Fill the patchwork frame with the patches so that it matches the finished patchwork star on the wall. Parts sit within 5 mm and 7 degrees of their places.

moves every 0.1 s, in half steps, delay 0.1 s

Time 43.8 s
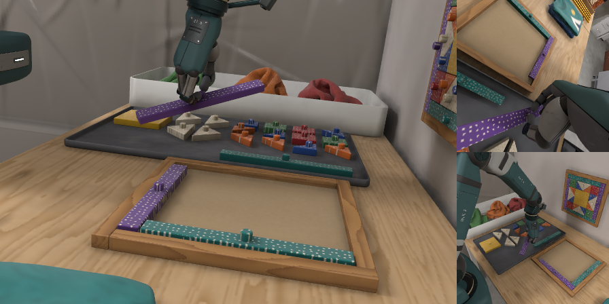C517 R494532440506582556466555424001t518534606i518557608m507544567e430416430

R581494401496422456500
R574506394486422458500
R565516389478422459500
R555522385470424462500
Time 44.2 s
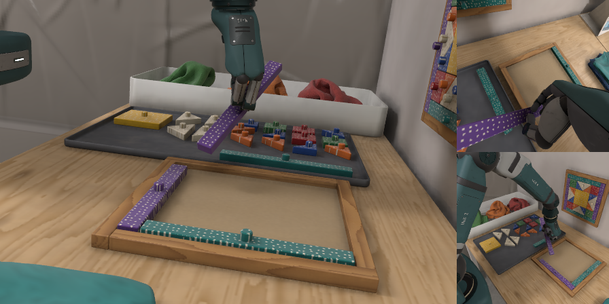C517 R510530421497582557527556421001t518534606i518557608m507544567e431417421

R545524382461426465500
R536526382455430470500
R528532394453438474500
R517550427467460483500
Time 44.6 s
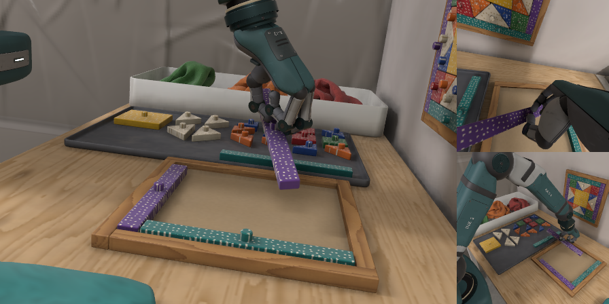C517 R520535397493595532575525439001t518534606i518557608m507544567e436421413

R508566464483482492500
R505568488
R506558500
R506540503499500499500
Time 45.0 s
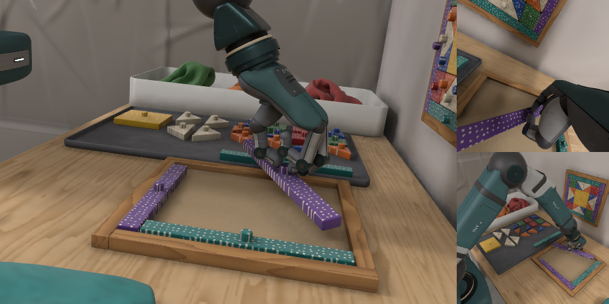C517 R523547387496599516587511452001t518534606i518557608m507544567e442427408

R506528505499498499500
R505522507
R505520507
R503514506500500500500
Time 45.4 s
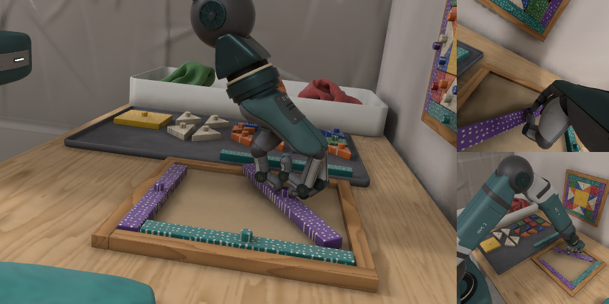C517 R525554388496599515587511453001t518534606i518557608m507544567e446431408

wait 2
R500502500
R501502499
R502500491
R506496484500502500500
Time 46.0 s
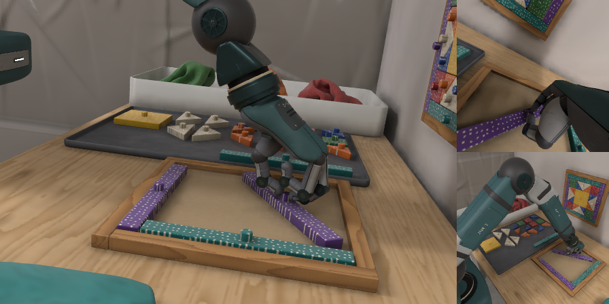C517 R525556389497599515588510453001t517534606i518557608m507544567e447432408

R515496484m500500501
R521496492
R525498499t500501499i500498499m500500502
R528500501500498500500t500501500
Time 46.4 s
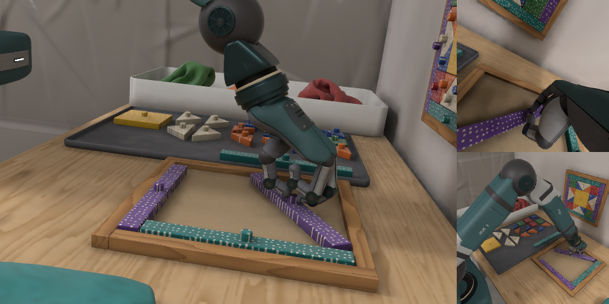C517 R528555386497599515587511452001t518534606i518557608m507544568e448434407

R527500500
R524500500500498500500m500500501
R516500501
Rt500501499
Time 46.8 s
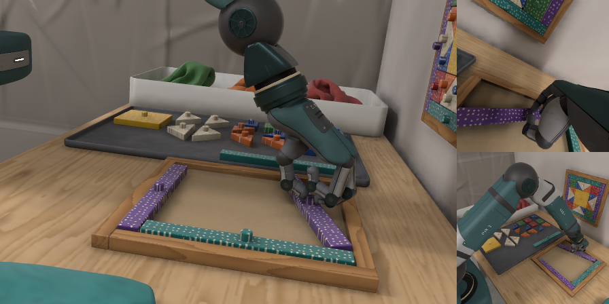C517 R533555386496599516588511453001t518534607i519556608m507544569e451436407

hold
Ri500499500m499500501
hold
R508500497
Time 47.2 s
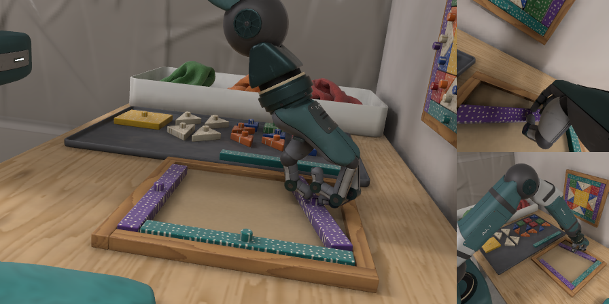C517 R534555386496599516588511453001t518534606i519556608m507543570e451437407

R517500496
R522500496i500498499
R521500497
R518500498
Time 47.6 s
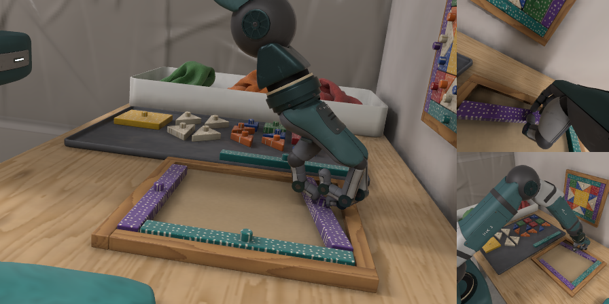C517 R537555386496599516588511453001t518534606i518556608m506543571e452438407

R515500498499498499500
R510504498
R506508500500500500500
hold
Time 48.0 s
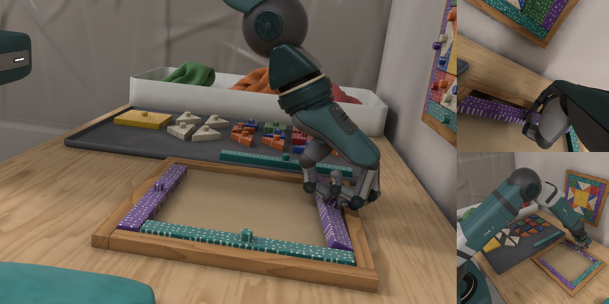C517 R540555385497599515588510454001t518534606i518556608m506543571e453440406

hold
R500508500
Ri500499500
Rt500499500i500501500
Rt500496501i500503500
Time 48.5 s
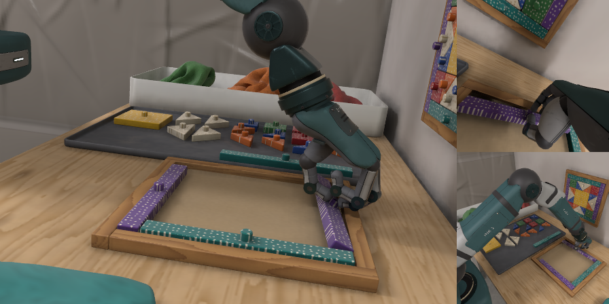C517 R540555385497599515588510454001t517534606i518557608m506543571e454440406

Rt500494502i499506500
Rt500493501i499508500m500500502
Ri499505500
Rt501496500m500500502
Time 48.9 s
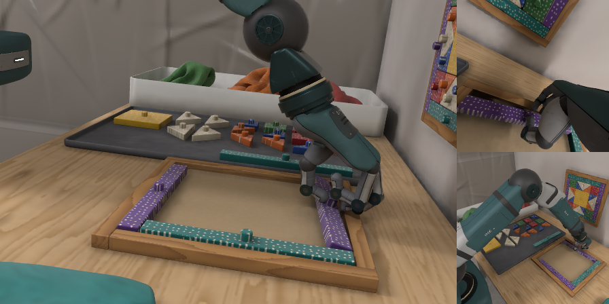C517 R540556385496599515588510454009t517529607i518563608m506543571e454441406

Rt500500499m500500502
Rt500503500
hold
hold
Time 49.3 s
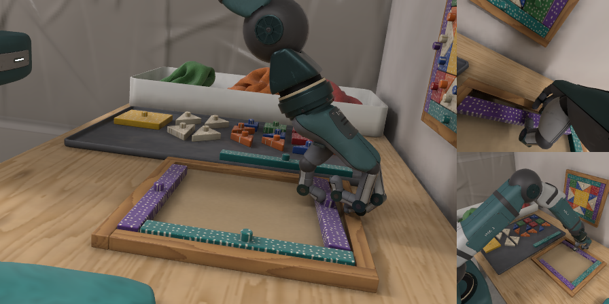C517 R540556385496599515588510454012t517526606i517565608m506543574e454441406

hold
R501484499i500501500
R501472499497496500500
R500472503490482502500
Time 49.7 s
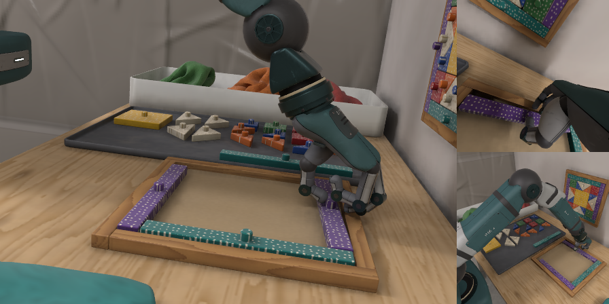C517 R540555385496599515588510454010t517529607i517565608m506543574e453440406

R499484507482468505500
R502494507482468505500
R500498506486476504500
R499500504493486502500
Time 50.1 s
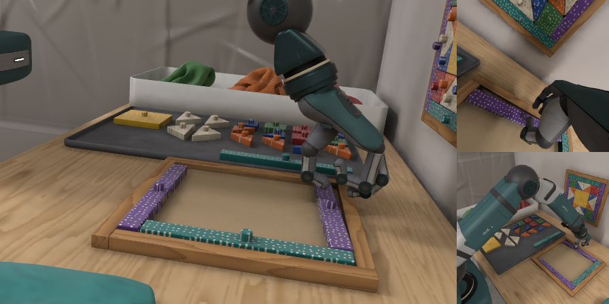C517 R540551386492600504595509469010t517529607i517566608m506543574e452438408

hold
hold
hold
R499512499
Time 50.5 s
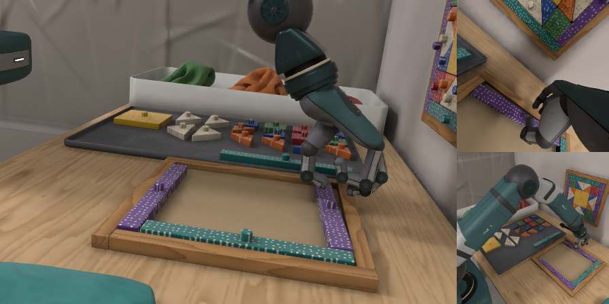C517 R540551386492600501596508474010t517529607i517566608m506543574e452438408

R497524497
R497526497500500500500
R499520499
hold
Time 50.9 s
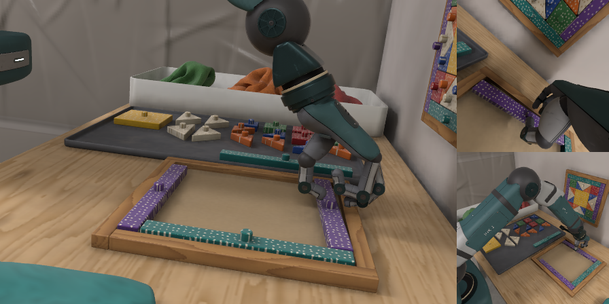C517 R540555386491600501596508474010t517529607i517566608m506543574e453440407

R500504500
hold
Rt500505500i500495500
hold
Ri500495500
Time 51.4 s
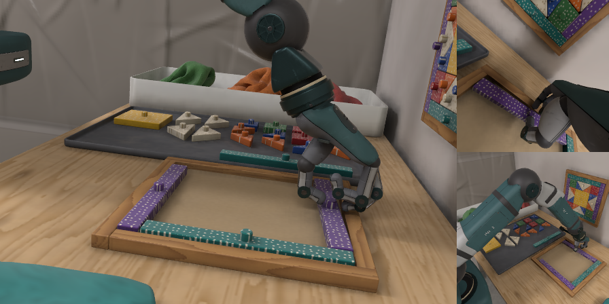C517 R540556386491600501596508474007t517531607i518564608m506543574e454440407

Ri501494500
hold
Rt500497500
Rt500499498i500499498m500500499
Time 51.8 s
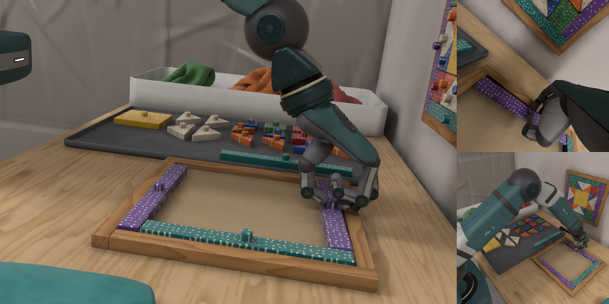C517 R540556386491600501596508474002t517533607i518558609m506543574e454440407

Rt500501498i500498498m500500497
Rt500503499i500497499
Rm500500497
Rt501502500m500500497
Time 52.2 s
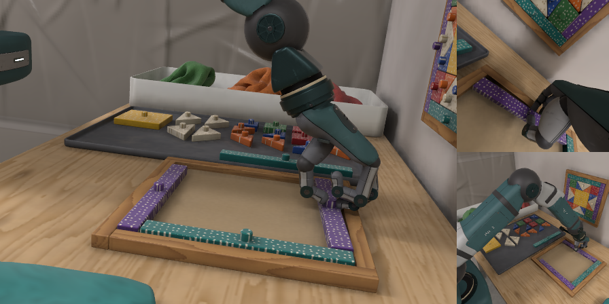C517 R540556386491600501596508474002t517533606i518557608m506543571e454440407

Rt501503499i501497498m500500497
R501498499i501496498m500500497
R504496498503504500500
R507496498506508500500
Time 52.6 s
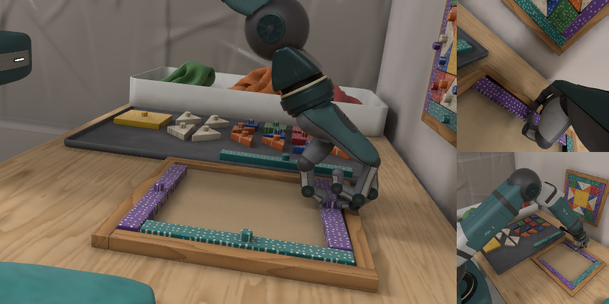C517 R540556386491600501596508474001t518534606i519557608m506543567e454440407

R507498498504508498500
R504502498
hold
hold
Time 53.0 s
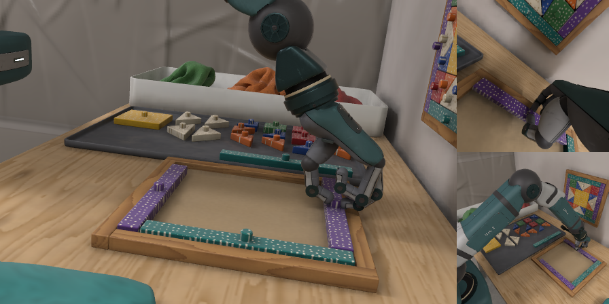C517 R541556385492600503595508470001t518534606i519557608m506543567e454441407

hold
Rt500501499i500498499
Rt500499500i500499500
Rt500498500i500502500
Rt500495502i500504500
Rt500494501i499508499m500500502
Rt500498500m500500504
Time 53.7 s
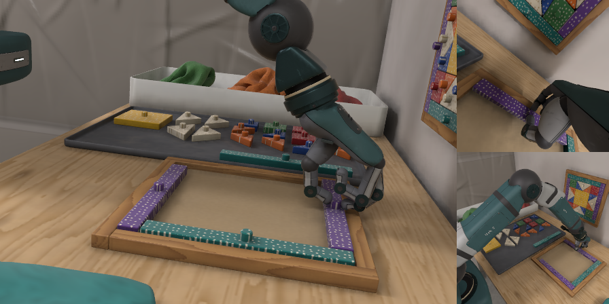C517 R541556385492600503595508470005t518531607i519559608m506543567e454441407

Ri499503500m500500505
Rm500500505
hold
hold
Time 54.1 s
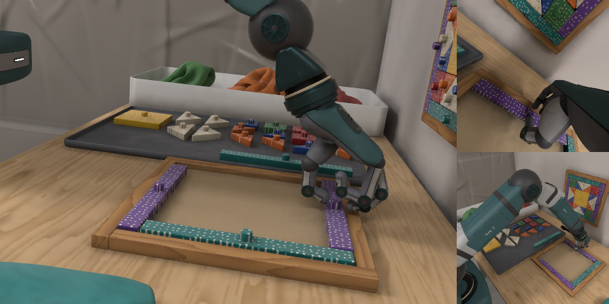C517 R541556385492600503595508470010t518529607i517565608m506543572e454441407

R498476511t499499500i500501500
R496456529503500500500
R494458573506498497500
R492478617508496497500
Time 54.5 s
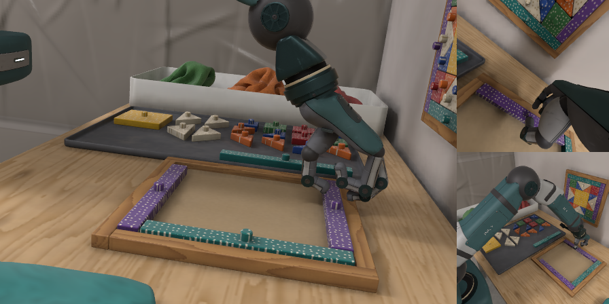C517 R541551388492600504595509470011t517528607i517566608m506543574e452438409

R489492638511494497500
R483498638511494497500
R475500636513494498500
R471504630511494499500
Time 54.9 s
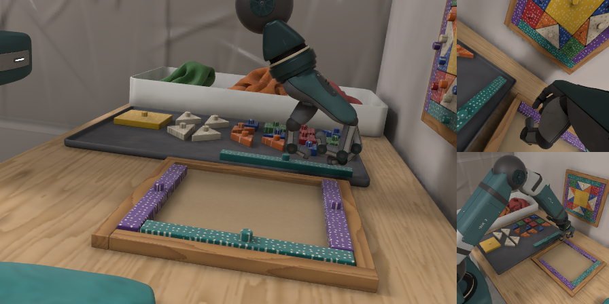C517 R538549413495599511596508474011t517528607i517566608m506543574e450432419

R473512605508496500500
R480518573507496498500
R489514539
R495506517
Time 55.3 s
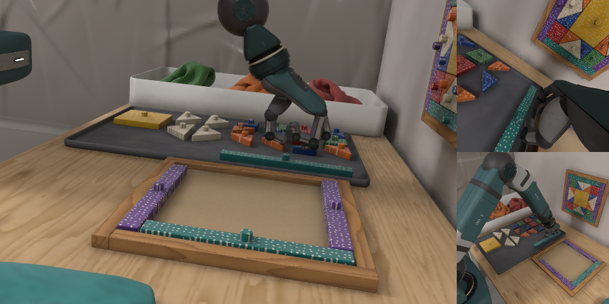C517 R533550433495599516597508478011t517528607i517566608m506543574e448430427

hold
hold
hold
hold
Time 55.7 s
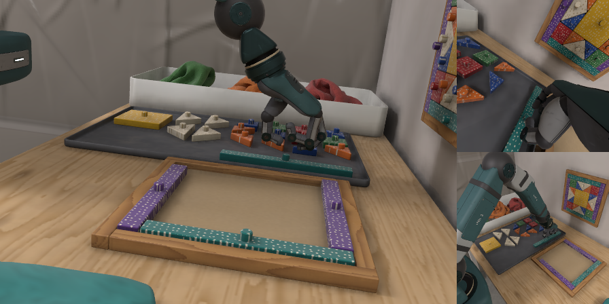C517 R532551436495598518597508479011t517528607i517566608m506543574e448430428

R501514499
R500528497
R499530499
R497522500
hold
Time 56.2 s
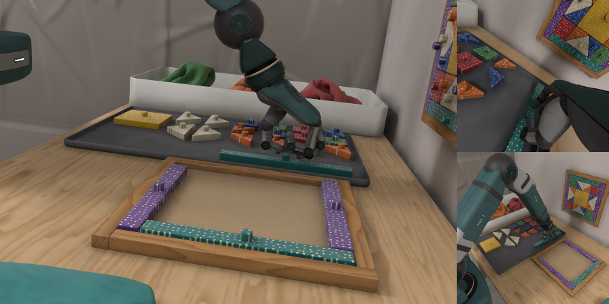C517 R532556436495598517597508479011t517528607i517566608m506543574e451433428

R500504500
hold
Rt501505500i501495500
hold
Ri500495500
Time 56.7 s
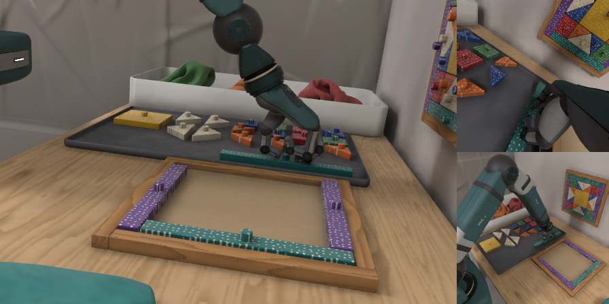C517 R532557436496598517597508479011t517528607i518566608m506543574e451433428

Rt499497500i500495500
Ri500495500
Rt500497500i501494500
Ri501494500
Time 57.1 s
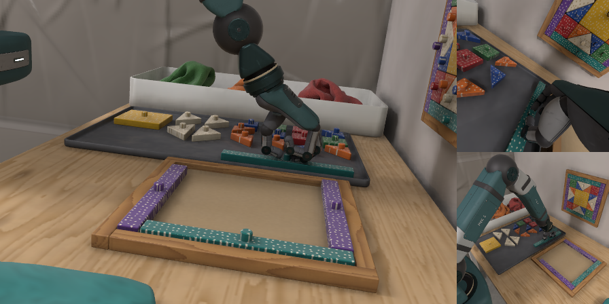C517 R532557436496598517597508479006t517530607i518558608m506543574e451433428

R499498499i501494499
R499494499t500502499i500498499
R500486500t500504498i500500498m500500498
R500476500t500505498i500499498m500500497
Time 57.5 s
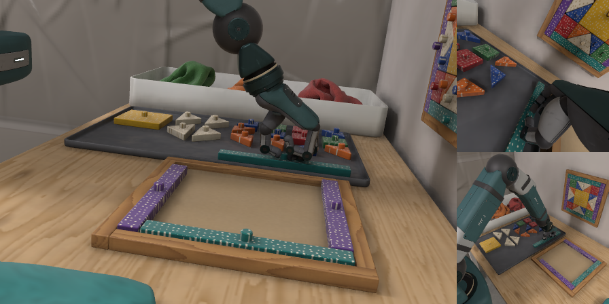C517 R531557436495598517597508479004t518529607i519553609m506543574e451433428

R497462500t500503499m500500497
R497464500t500501500i501496499m500500497
hold
R500496500
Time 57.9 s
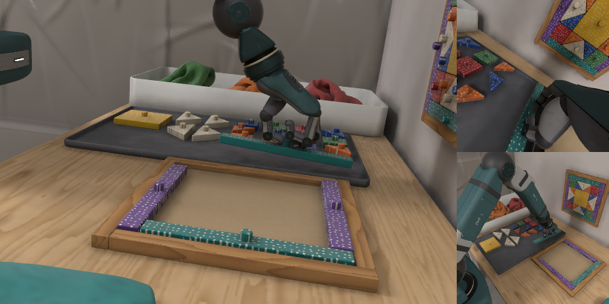C517 R531550436496598517597508479002t518532606i519555608m506543570e447429428

hold
Rm500500499
R498490496
R495476490499500501500t500502499m500501498
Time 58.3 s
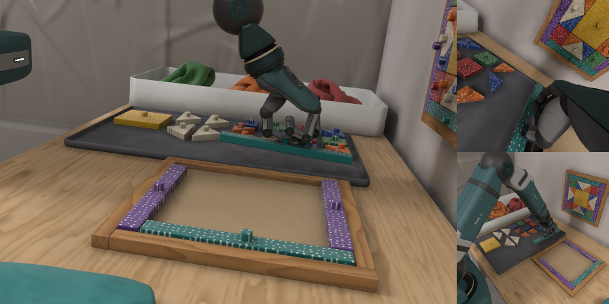C517 R531550436495598517597508479002t518532607i519555609m506543569e447429428

R477470469496500502500
R454478440493500502500
R438490420490500502500i500496497
R432502417489498503500
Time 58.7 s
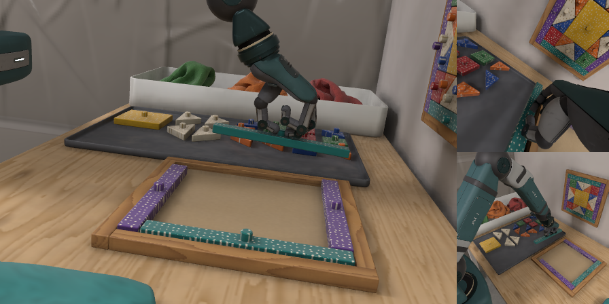C517 R526545429495599515597508478002t518532607i519555609m506544567e442425426

R441516434489498503500
R462530458
R482530478
R492518490499500501500
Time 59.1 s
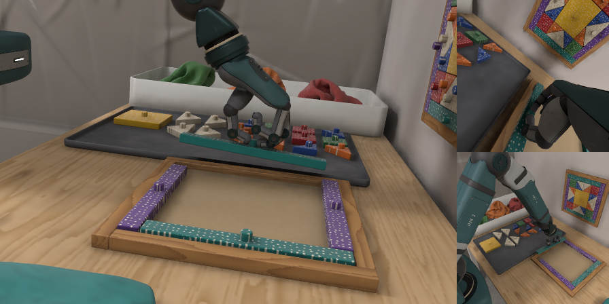C517 R515548416494599508597508479002t518532607i519555609m506544567e438422421

hold
hold
hold
R500502500499498501500
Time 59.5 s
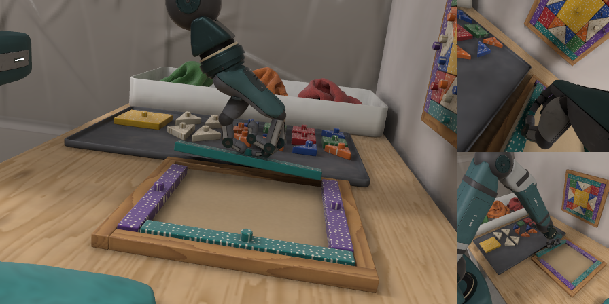C517 R514550415493599507597509478002t518532607i519555609m506544567e440423420

R500506500496494502500
R501512499
R501514499
R499510499
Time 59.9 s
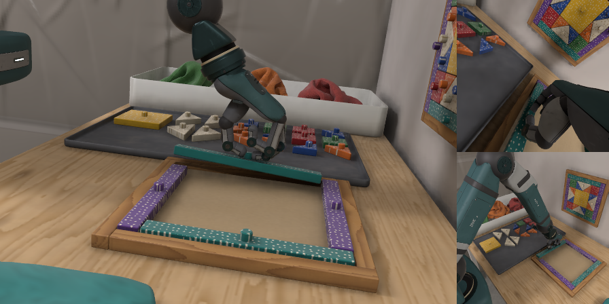C517 R514551415492600506598509481002t518532607i519555609m506544567e440423420

hold
hold
hold
R501508501
R503514503
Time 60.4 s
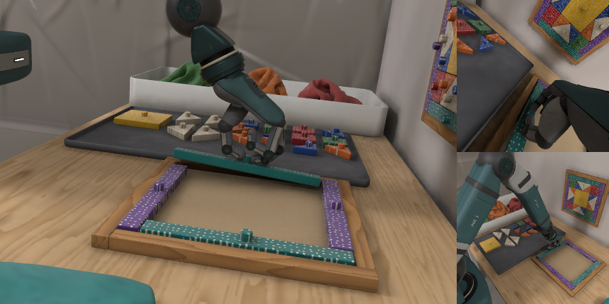C517 R514553415492600506598509481002t518532607i519555609m506544567e441424420

R501518501
R499516499
R497510497
hold
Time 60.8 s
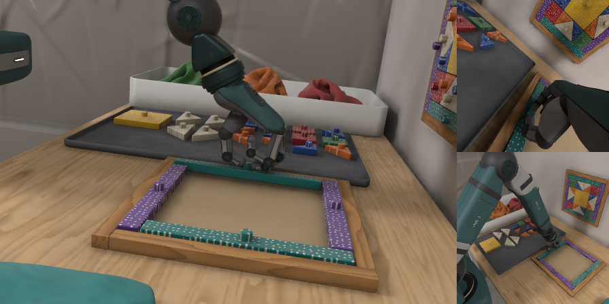C517 R514556415492600506598509481002t518532607i519555609m506544567e443426420

hold
hold
R499502501
hold
R499502501500500500500
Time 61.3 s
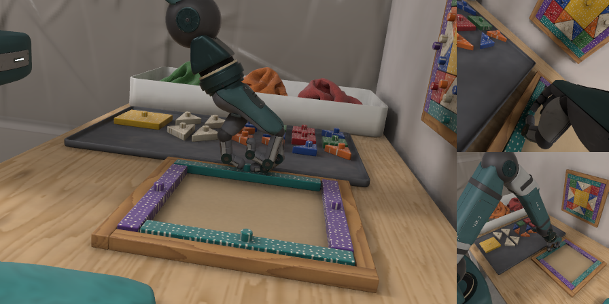C517 R514556415492600506598509481002t518532607i519555608m506544567e444426420

R500502500
hold
Rt500501499i501496498m500500499
Ri500499500m500500499
Rt500499500i500501500m500500501
Rt500496501i500503500m500500501
Rt500494501i499505500
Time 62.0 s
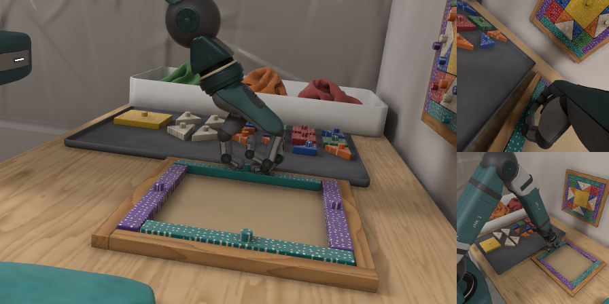C517 R514556415492600506598509481003t518532607i519556609m506544567e444426420

Rt500494500i499510500m500500502
Rt500499499i499510499
Rt500503499i499508499m500500502
Ri499505500m500499505
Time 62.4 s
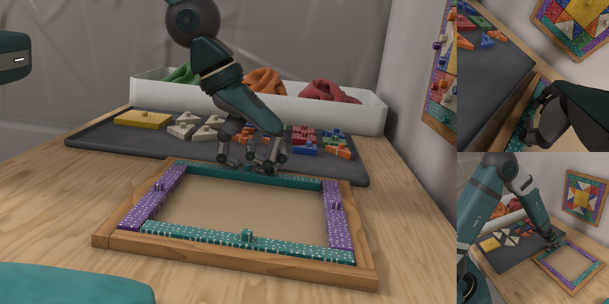C517 R514556415492600506598509481013t517526607i518565608m506544569e444426420

Ri500499501
Ri500497501
hold
Ri500497500m500500501
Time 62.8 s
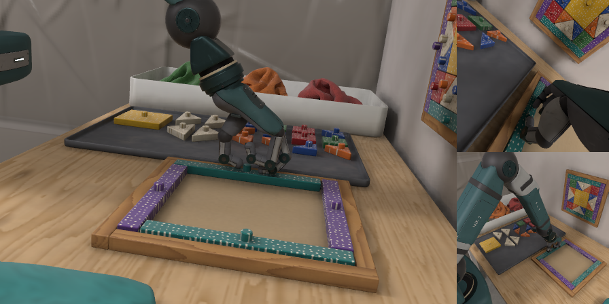C517 R514556415492600506598509481011t517529606i517567608m506543573e444426420

R500496500t500499500i500499500
R502478504
R512460514500498500500
R536460546503494500500i500501500
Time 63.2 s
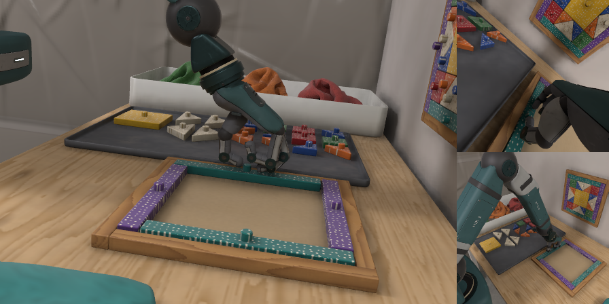C517 R514555415492600506598509481010t517529606i517565608m506543574e443425420

R564472579506490500500
R578484605506486500500
R576488616506486500500
R567492620506486500500
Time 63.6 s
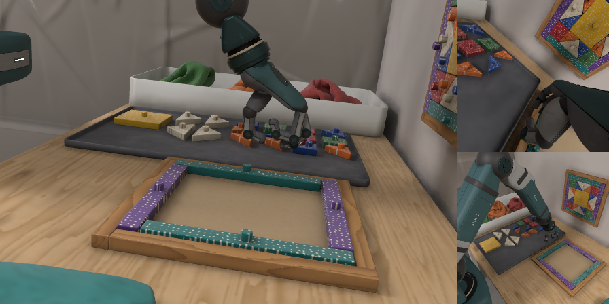C517 R525548429492599508599509488011t517528606i517566608m506543574e444426426

R560496621506486500500
R556502626506486500500
R552506630506488500500
R547506631506488500500
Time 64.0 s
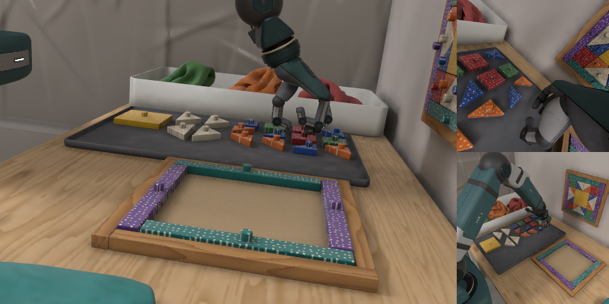C517 R538547454490599511599510498011t517528606i517566608m506543574e450433436

R539506624504488501500
R526512596504492501500
R515520562503496500500
R506516529
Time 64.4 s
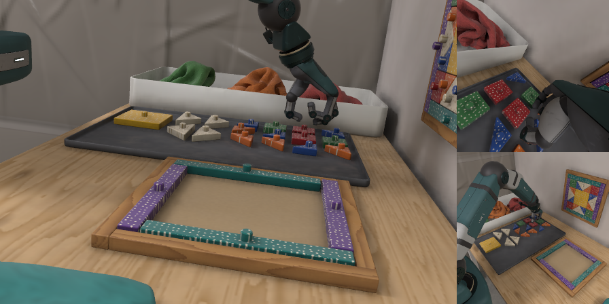C517 R545549476488598512599512506011t517528606i517566608m506543574e455442446

hold
R497500503501500499500
hold
hold
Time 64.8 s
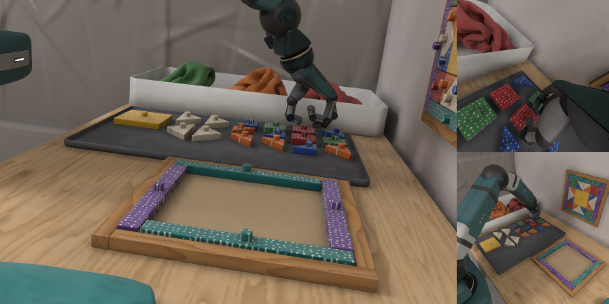C517 R546551481488598513599511507011t517528606i517566608m506543574e456444448

R503512500
R504524498
R503528497
R501522499
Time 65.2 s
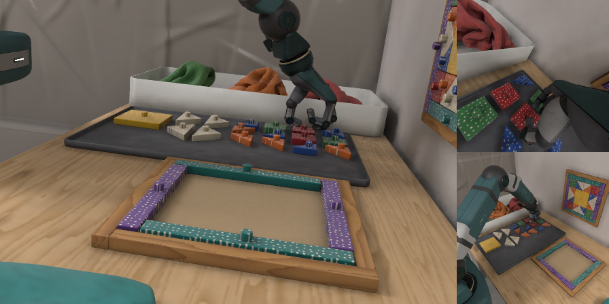C517 R546553482488598513599511507011t517528606i517566608m506543574e457446448

hold
hold
hold
Rt500505500i500495500
hold
